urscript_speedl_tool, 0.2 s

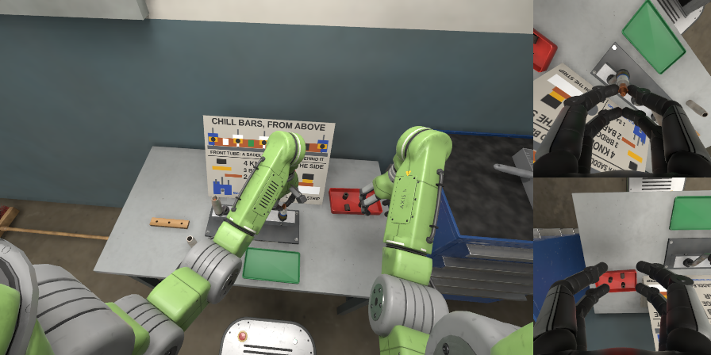R 316 625 333, 0 100 0, -100 0 8, 39, tips 18 -27 146, 18 28 146, -18 28 147, -18 -27 146. L 44 684 384, 0 100 0, -81 0 -59, 9, tips 18 13 146, 18 -12 145, -18 -6 142, -18 7 143. Base. Head 5 55. Camera 1666, 0 82 57, 100 0 0

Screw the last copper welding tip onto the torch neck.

speedl(in_tool([0.000, 0.000, 0.000, 0.00, 0.00, 0.00]), a=5) # right
rq_move(176) # right
set_thumb([0.000, 0.000, 0.000]) # right
set_index([0.000, 0.000, 0.000]) # right
set_middle([0.000, 0.000, 0.000]) # right
set_ring([0.000, 0.000, 0.000]) # right
speedl(in_tool([0.003, -0.011, -0.005, -0.01, 0.02, 0.73]), a=5) # left
rq_move(255) # left
set_thumb([0.000, 0.000, 0.000]) # left
set_index([0.000, 0.000, 0.000]) # left
set_middle([0.000, 0.000, 0.000]) # left
set_ring([0.000, 0.000, 0.000]) # left
set_base([0.000, 0.000, 0.00])
set_head([0.00, 0.00])
